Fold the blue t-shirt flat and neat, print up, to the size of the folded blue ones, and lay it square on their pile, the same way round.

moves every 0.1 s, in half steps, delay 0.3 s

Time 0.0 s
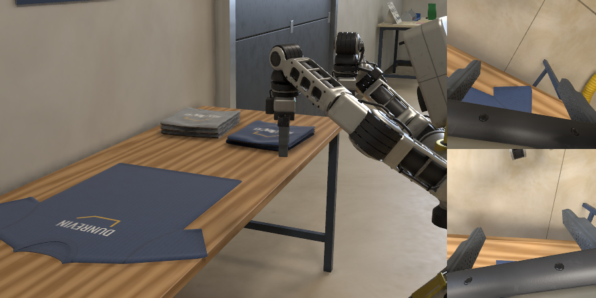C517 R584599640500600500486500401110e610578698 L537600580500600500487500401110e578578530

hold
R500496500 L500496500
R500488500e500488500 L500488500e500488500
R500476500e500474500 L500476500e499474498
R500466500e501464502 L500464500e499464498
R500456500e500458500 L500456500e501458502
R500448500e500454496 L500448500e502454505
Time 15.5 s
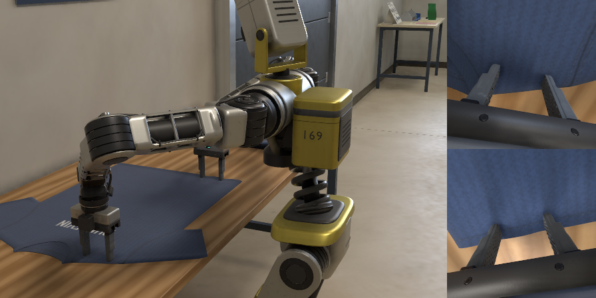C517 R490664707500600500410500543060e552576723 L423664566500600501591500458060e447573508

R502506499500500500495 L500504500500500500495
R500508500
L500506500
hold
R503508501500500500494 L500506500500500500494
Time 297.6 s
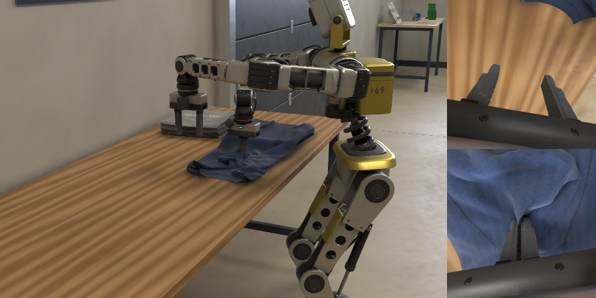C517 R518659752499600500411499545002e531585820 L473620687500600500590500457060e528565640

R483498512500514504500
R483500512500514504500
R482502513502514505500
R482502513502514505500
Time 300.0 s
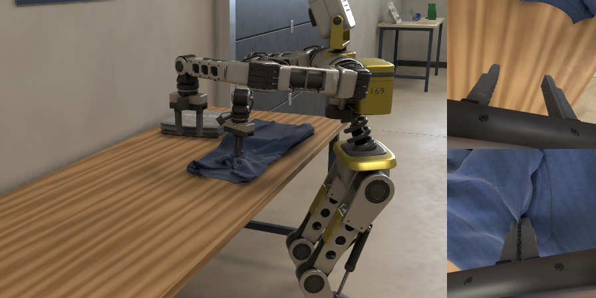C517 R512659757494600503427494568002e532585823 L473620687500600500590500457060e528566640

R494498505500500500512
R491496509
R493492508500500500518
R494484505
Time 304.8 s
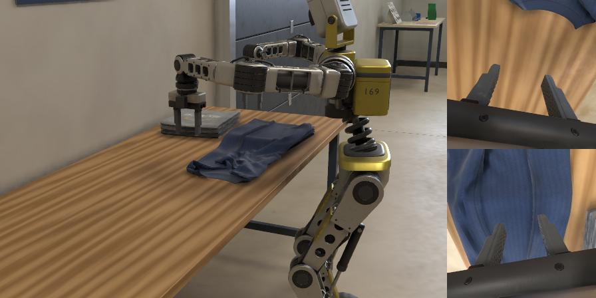C517 R528625800500600500404500530046e580571851 L472620691500600500589500454060e518566636

R491500489500496500500 L504500485499498498500
R494500492 L503500488499498498500
R496500495500498500500 L503500492500498500500
R497500497 L502500495
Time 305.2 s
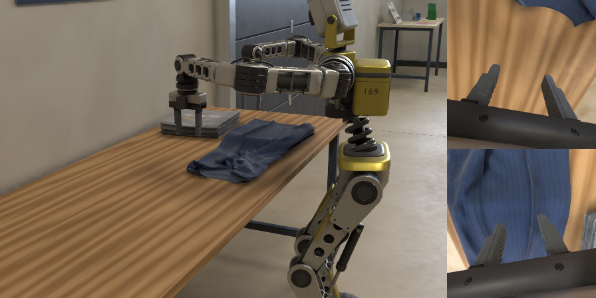C517 R527625799500600500404500529046e578571850 L472620689500600500589500455060e519566634

hold
hold
hold
hold
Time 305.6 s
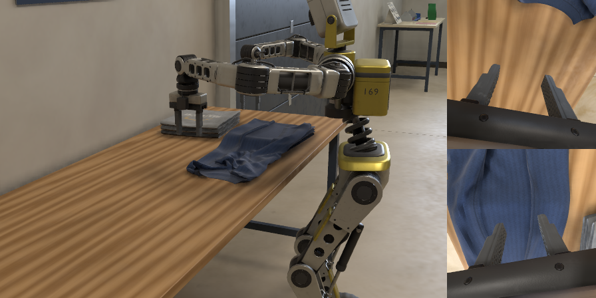C517 R526625798500600500404500527046e577571849 L473620687501600500590499456060e520567633

R500502500e500494500 L500502500e500494500
Re500488500 Le499488498
Re500484500 Le499484498
Re500480500 Le499482498
Re498478501 Le499480498
Re498476501 Le498476501
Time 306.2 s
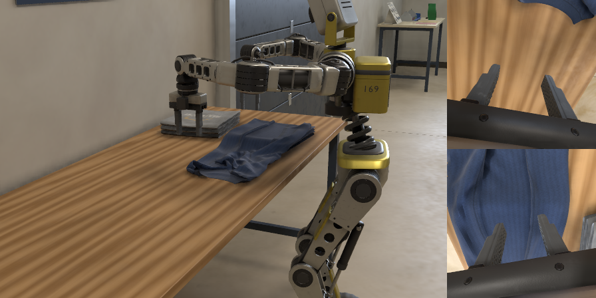C517 R526625798500600500404500527046e577570849 L473620687501600500590499456060e519565633

Re497476499 Le498476501
Re497476499 Le498478501
Re497478499 Le498478501
R500500500 L500500500
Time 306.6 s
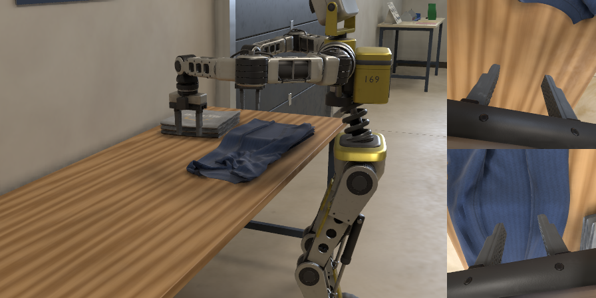C517 R526625798500600500404500527046e576565849 L473620687501600500590499456060e519561633

R500498500e499486498 Le499488503
Re500488500 L500498500
hold
hold
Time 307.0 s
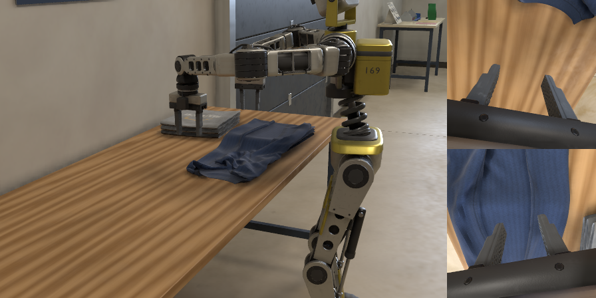C517 R526625798500600500404500527046e576561849 L473620687501600500590499456060e519557633

hold
hold
hold
R508504499500502500500
R519512498500504500500
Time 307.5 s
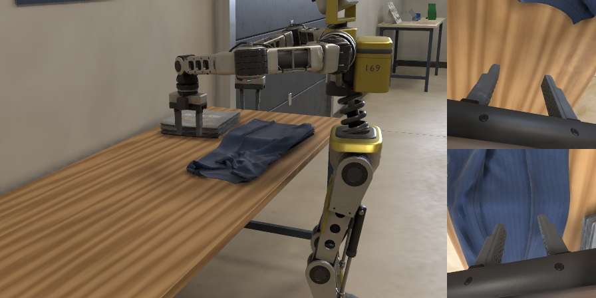C517 R526625798500600500404500527046e576559849 L473620687501600500590499456060e519555633

R529518496501504502500
R533520496501506502500
R538524496500508500500
R541528495500508500500
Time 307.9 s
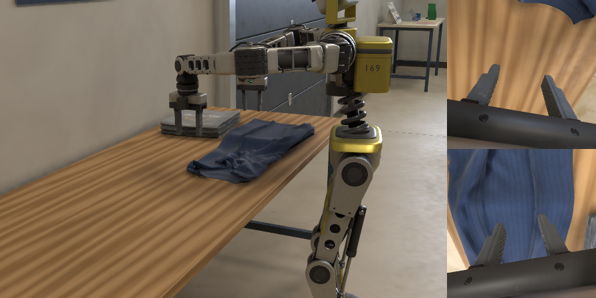C517 R529627797500600500404500529046e577560849 L473620687501600500590499456060e519555633

R545530493501508502500
R547530492501508502500
R546528495501508502500
R543526494501508502500
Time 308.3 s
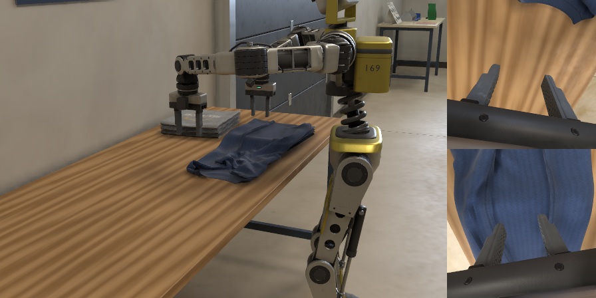C517 R537632796499600500406499534046e581562851 L473620687501600500590499456060e519555633

R540526495501506502500
R535524495500506500500
R529518496500506500500
R523514496
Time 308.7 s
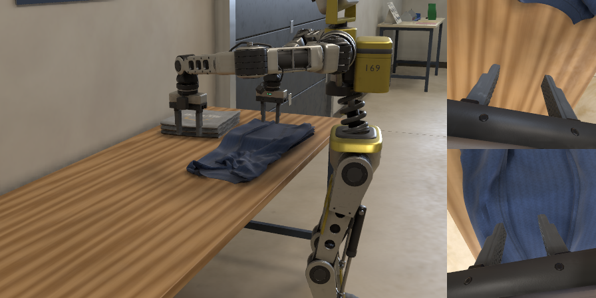C517 R547638795498600501408497539046e586565852 L473620687501600500590499456060e519555633

R513508499500502500500
hold
hold
hold
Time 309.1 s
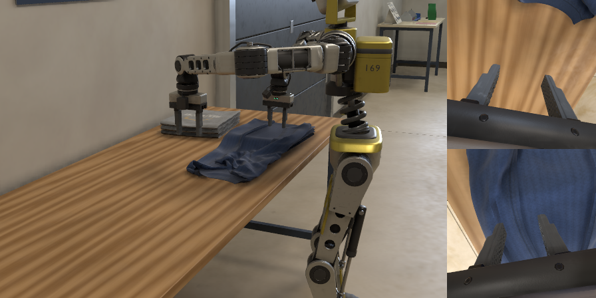C517 R553642794497600501409497542046e589567853 L473620687501600500590499456060e519555633

R502510505501500502503
R506522513
R510530517501500502495
R510534517e512500503
R509532516
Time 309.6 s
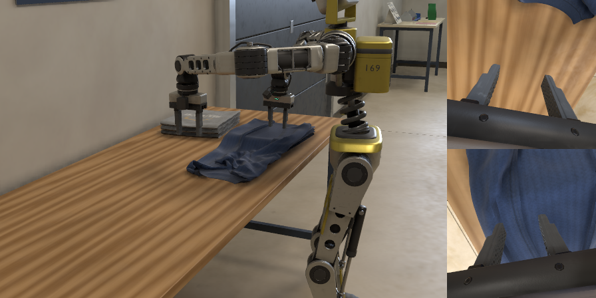C517 R553643794497600502410496543049e590567853 L473620687501600500590499456060e519555633

R506528513501500502500
R505522506
R503514503
R500508500
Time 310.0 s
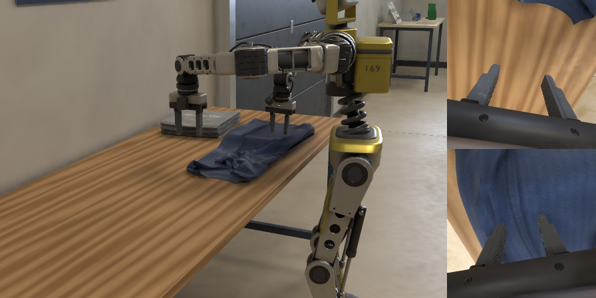C517 R555649798496600502410496543044e593568853 L473620687501600500590499456060e519555633

R500506500
hold
R500502500500500500494
R502502499
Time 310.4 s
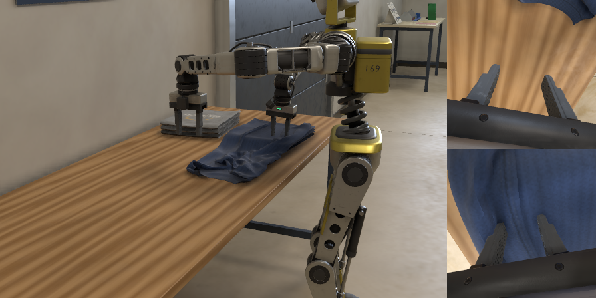C517 R556653799495600502410495543044e593569853 L473620687501600500590499456060e519555633

R505502498501500502490
R505502498
R505502498501500502494
R507502497501500502500
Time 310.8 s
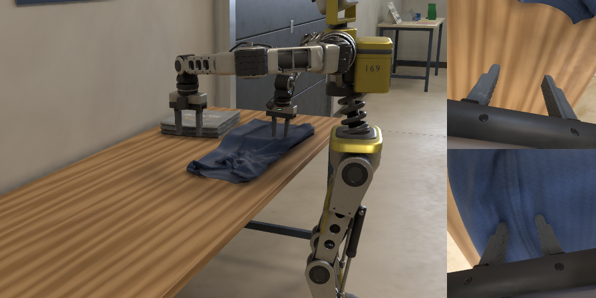C517 R556654799496600502410495542038e593569853 L473620687501600500590499456060e519555633

R508502499501500502490
R508502499501500502490
R507502497501500502497
R507500497
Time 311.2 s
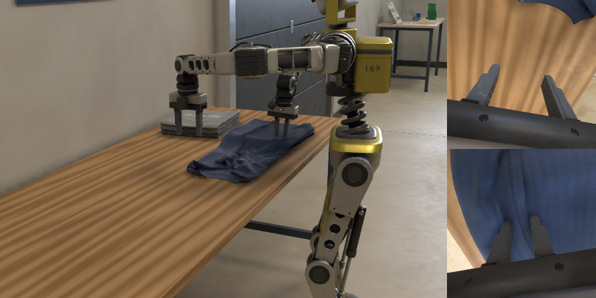C517 R557654798494600503410493542026e594569853 L473620687501600500590499456060e519555633

R507500497500500500495
R507502497
R507502497500500500497
R507502497
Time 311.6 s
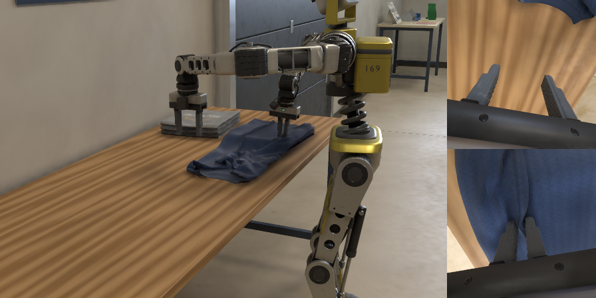C517 R558653798493600503410492542013e595569853 L473620687501600500590499456060e519555633

R508502499500500500504
hold
R502500499500500500497
hold
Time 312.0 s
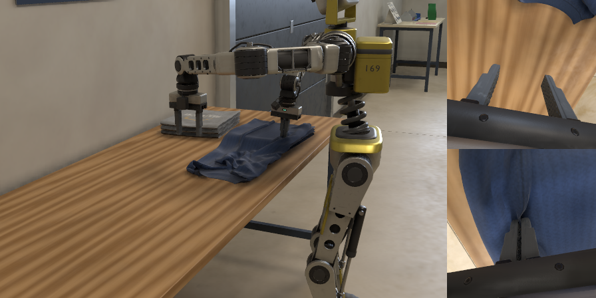C517 R559654797492600503410492542003e595570853 L473620687501600500590499456060e519555633

hold
R500502500
hold
hold
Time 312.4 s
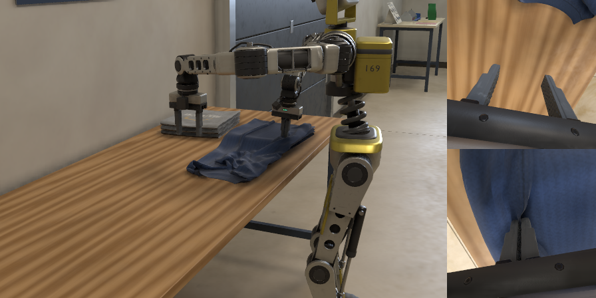C517 R560654797492600503410492542002e595570853 L473620687501600500590499456060e519555633

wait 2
R500496500499500498500
R498490501498500495500
R495484502497500493500
R491484504497500493500
R487486506499500492500
R485490507499500494500
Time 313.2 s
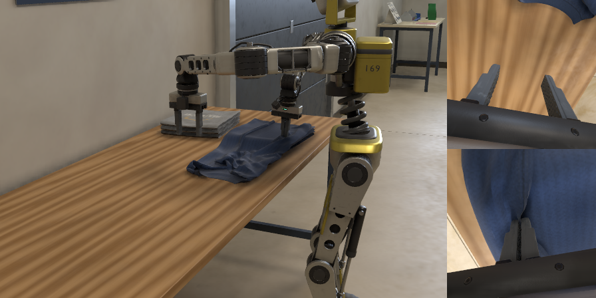C517 R560653797494600502410494542002e595569853 L473620687501600500590499456060e519555633

R482494508498500496500
R478496510
R476498511
R480502509
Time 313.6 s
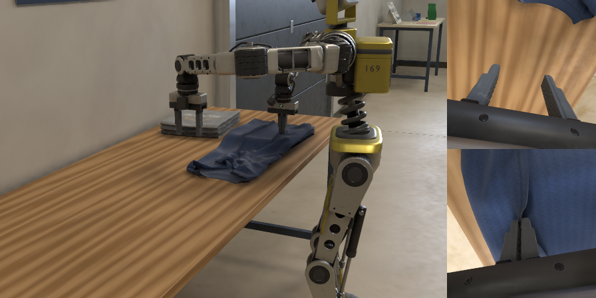C517 R558650798500600501410500543002e594568854 L473620687501600500590499456060e519555633

R485508507
R489512505
R492514506
R493512503
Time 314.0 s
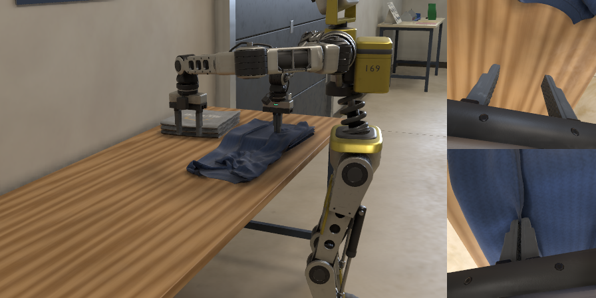C517 R553649800501600500410500543002e593567853 L473620687501600500590499456060e519555633

R496506502
hold
hold
R500500500
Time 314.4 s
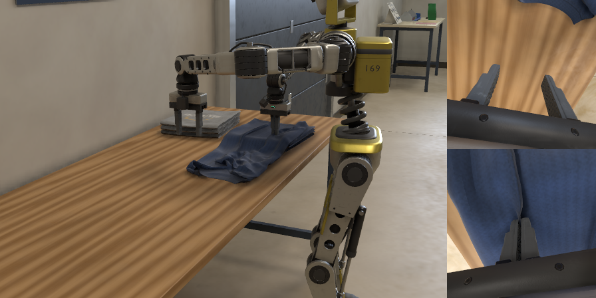C517 R551652801501600500410500543002e592568853 L473620687501600500590499456060e519555633

hold
R498500501500500500514
R495500502500500500509 L500502504500496500500
R491500504500500500512 L499504507500492500500
R487500506 L500506509500490500500
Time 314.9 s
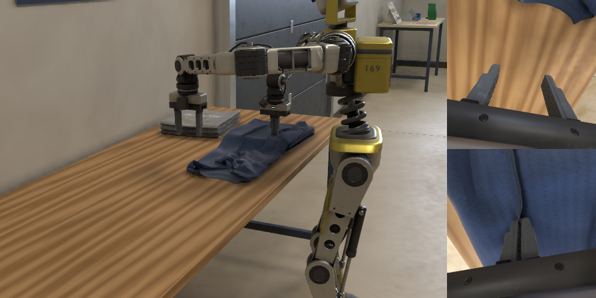C517 R551652801500600500410500543005e592568853 L473620687501600500590499456060e519555633

R484496507501500502512 L500506511500488500500
R485488507 L499506513500486500500
R490480502500500500510 L499506513500486500500
R493476499499504498500 L500506515500484500500
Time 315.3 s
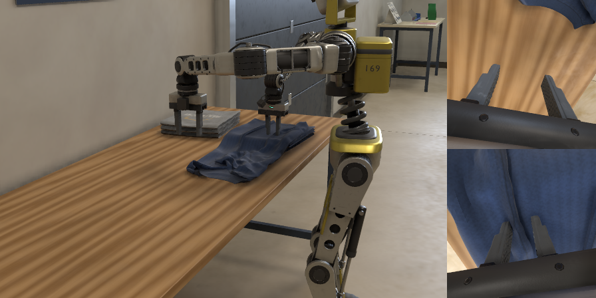C517 R549652802500600500410500543039e591568853 L473620689501600500592499462060e518556634

R495476494500506500500 L500508515500482500500
R496476491500508500500 L499508518500482500500
R494474487500510500500e488488499 L499508518500482500500
R493474484500510500500 L497508519500480500500
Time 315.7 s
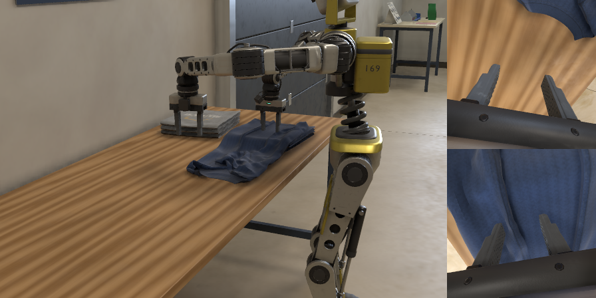C517 R547648802500600500410500544050e591567853 L473622692501600500596499473060e517556636

R491476480500512500510 L497510519501478502500
R492480477500514500500 L500512520501478502500
R488480473500516500500 L501510522500478500500
R486482465500520500500 L499510522500476500500
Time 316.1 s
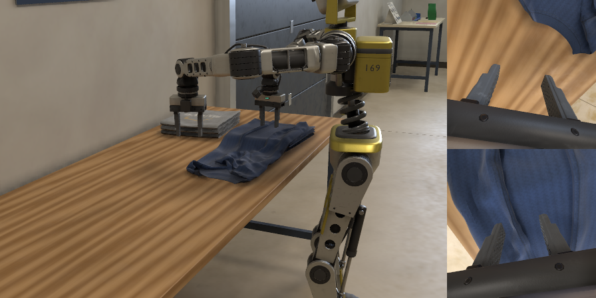C517 R545642799500600500414500550050e589565853 L472624696501600500599499487060e515557639

R485486456500524500500 L497510523500476500500
R484486446500528500500 L499512522500476500500
R483486438500530500500 L499512522500474500500
R479486428500530500500e425506461 L500512524500474500500
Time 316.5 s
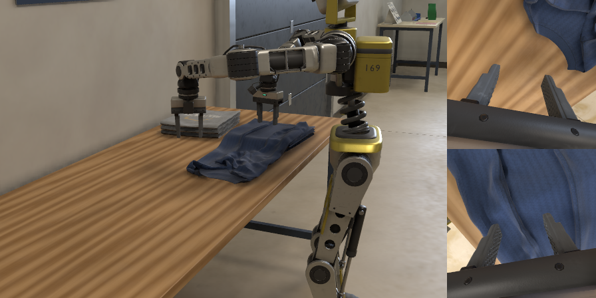C517 R543638793500600500422500562060e583565851 L472626700500600500600500505060e514558642

R478488422500530500500 L500512524500474500500
R477488416500530500500 L500512524500474500500
R476488412498530501500 L497510523500474500500
R476490412498530501500 L498510525500474500500
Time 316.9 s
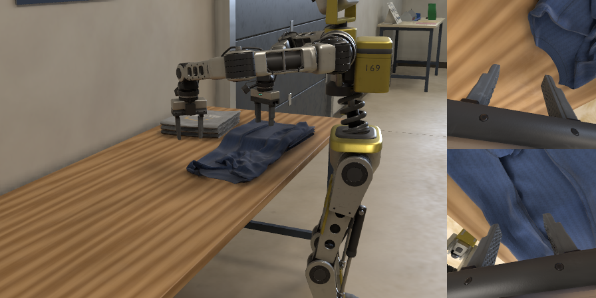C517 R538635778500600501437500578060e569567845 L472629706500600500597500524060e512559647

R477494414500532500500 L498512525501472502500
R478496418500532500500 L500512524501474502500
R478496422498530501500e454506431 L499512522500474500500
R479498428498530501500 L499512522500474500500
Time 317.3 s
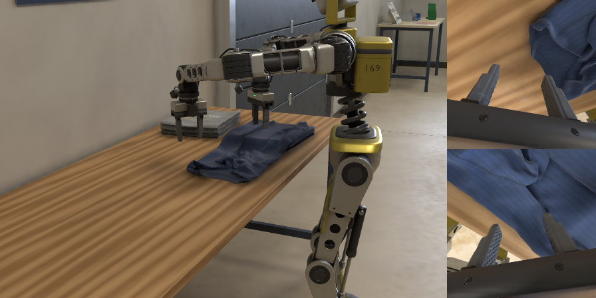C517 R533633760500600500456500590060e553570831 L472631711501600500590500543060e511561652

R479502433500530500500 L499510522500476500500
R479504435500530500500 L499510522500476500500
R480506437498528501500 L499510522500476500500
R481508438498526501500 L499510522500478500500
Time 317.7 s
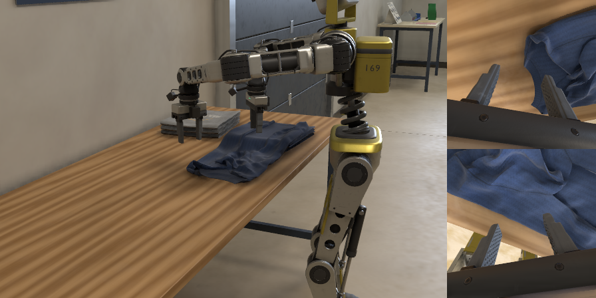C517 R529632743500600500479500598060e542572816 L472634716500600500580500560060e510563656

R482508440500526500500 L500510520500480500500
R483508442501526502500 L499510518500480500500e496498521
R482510446501526502500 L499508518501480502500
R484512450498526501500 L499506518501482502500
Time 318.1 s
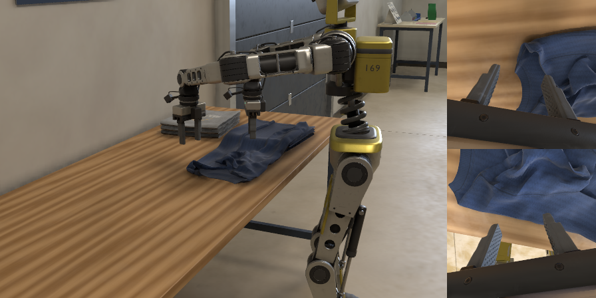C517 R524634729500600500500500600060e537575802 L471636721500600500568500573060e509564661

R485512452498524501500 L500508515500482500500
R486512454500522500500 L500508515500484500500
R487514456500520500500 L499506513500486500500
R486514460498520501500 L499506512500486500500
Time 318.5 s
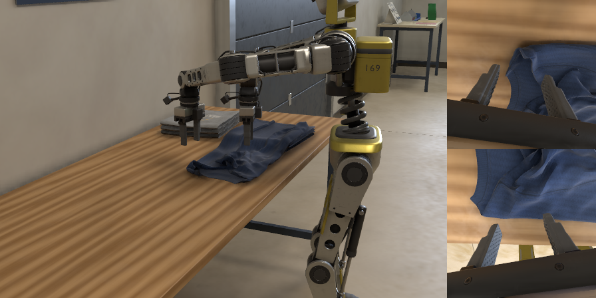C517 R521636719500600500517500599060e535577790 L471637724500600500558500581060e508564665

R488514464498518501500 L499506512500488500500
R488512468500516500500 L500504511500490500500
R490512472501516502500 L500504509500490500500
R494508481
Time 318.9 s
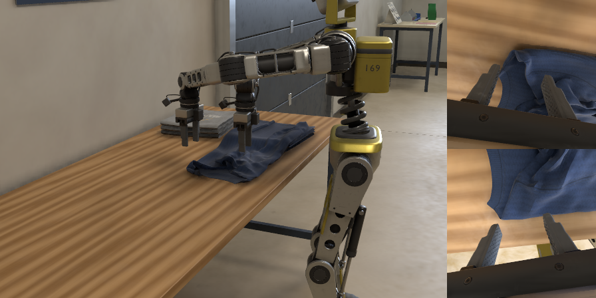C517 R518639709500600500534500594060e535579780 L471639727500600500548500588060e508565668

hold
hold
hold
R499500503500502500500 L500500504 B500500501
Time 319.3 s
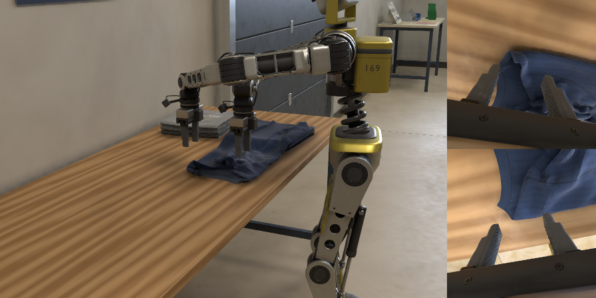C517 R516641703500600500542500591060e536580773 L471640729500600500543500590060e508566670

R498500505 L501500506500502500500 B500500505
R499500507 L500500511 B500500511
R499498507500502500500 L500500511500502500500 B500500515
R498498510500504500500 L501500513 B500500517
R497500512500504500500 L501500517500504500500 B500500516
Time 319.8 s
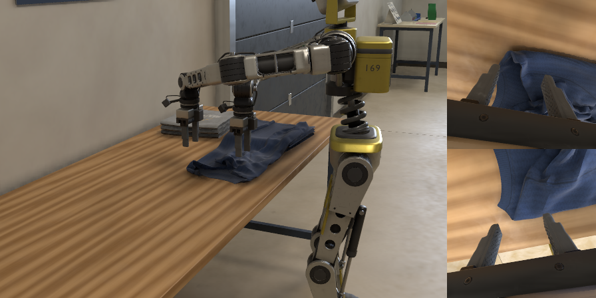C517 R516641703500600500542500591060e535580773 L471640728500600500543500590060e509566670

R497500512500504500500 L500500520500506500500 B500500514
R497500512500504500500 L500500520 B500500509
R498500514500504500500 L501500522500504500500
R498500514500504500500 L500500520500504500500
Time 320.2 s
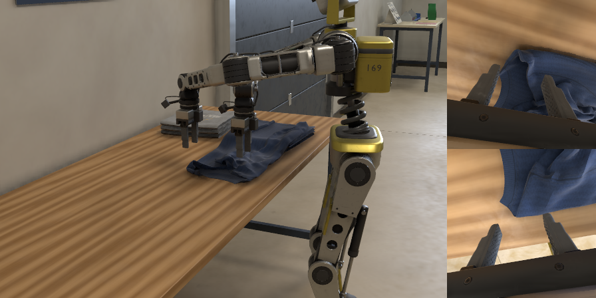C517 R517641701500600500540500592060e533580771 L471640725500600500540500592060e511566668

R498500510500504500500 L501500517500504500500
R498500505
L501500502
hold
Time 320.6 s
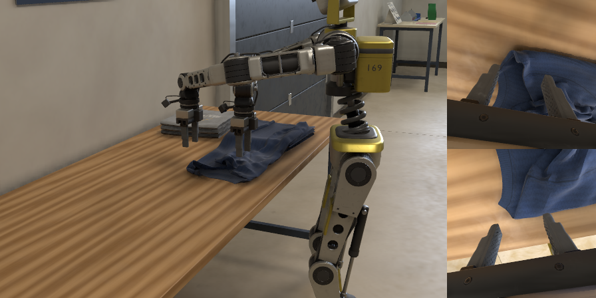C517 R516641703500600500542500591060e532580773 L471640728500600500542500591060e512567671

hold
hold
R500512496500500500496 L500512496500500500503
R501522493 L500524491
R502532490502500499500 L500534489
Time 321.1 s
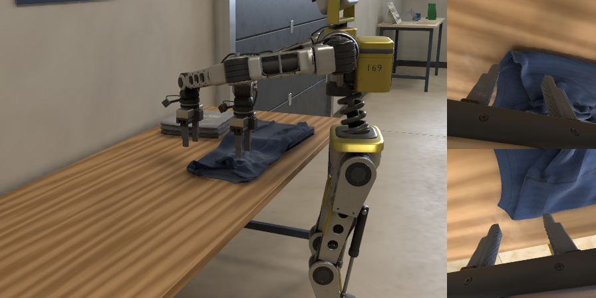C517 R516641703500600500542500591060e532580774 L471640729500600500543500590060e512567672

R501536488 L500538489502500499500
R502540486 L501544487502500499503
R501542487502500499500 L498544486502500499495
R501542487 L499544487
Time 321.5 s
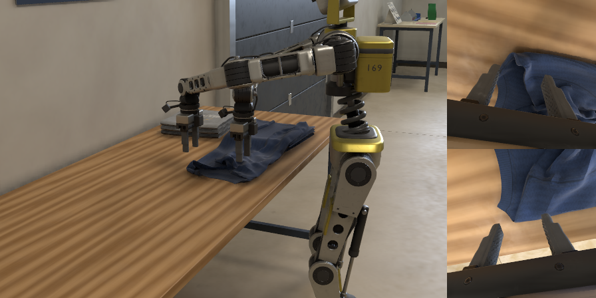C517 R516646702500600501542499591056e532582772 L471645727500600500543500590060e512569672

R501538488502500499500 L500540489
R500536491 L500536491503500501500
R499530494502500499500 L500532496
R501526497 L500528496
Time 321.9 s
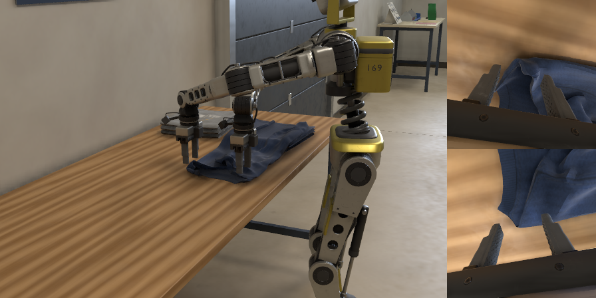C517 R517655699501600502542498591056e535586767 L471655724501600501543498590058e513574671

R500520500 L500520500
R500516500 L500516500
R499512498 L500512500
R500508500 L500508500
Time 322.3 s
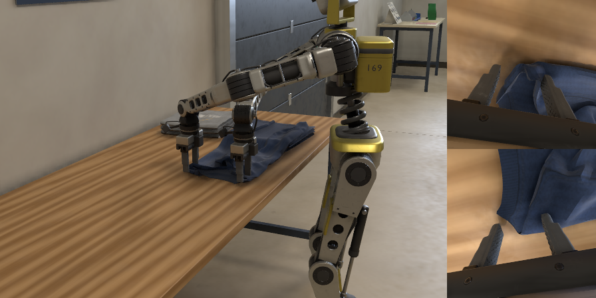C517 R517661698502600503542496591056e537589763 L471661723501600502543497590058e514578671

R500506500 L500506500
hold
R500502500500500500494 L500502500500500500492
R501502502 L502502504
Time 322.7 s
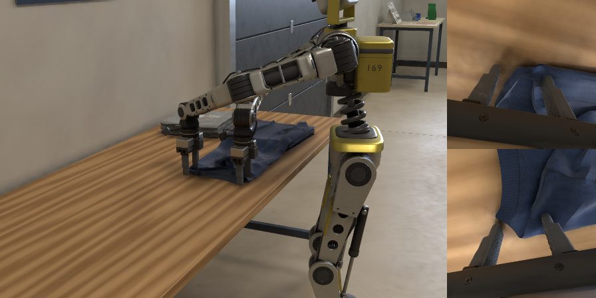C517 R517664698501600503542496591056e538590762 L471663723501600502543498590058e515580672

R502500504500500500493 L503502507499500498485
R503500507 L505502506
R503502507500500500490 L505502506500500500490
R501502508500500500490 L503502507500500500490
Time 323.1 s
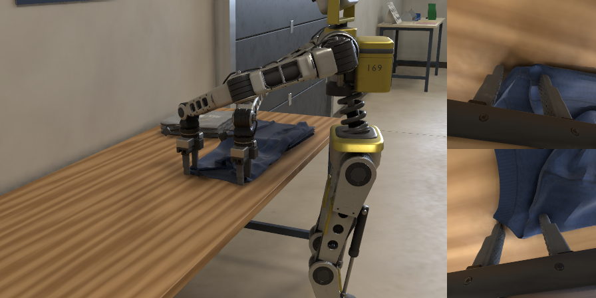C517 R517664698502600504542496591043e538590762 L471664724501600503543497590043e515580673

R501502508500500500493 L502502505500500500494
R504502509 L504502509
R504502509500500500493 L503502507500500500492
R504502509 L504502509
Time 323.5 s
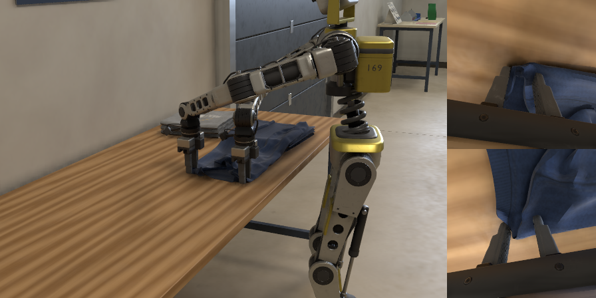C517 R518664699501600504542496591033e537590764 L472664725501600503543497590033e515580674

R501502508 L503502507
R501502506 L504502505
hold
hold
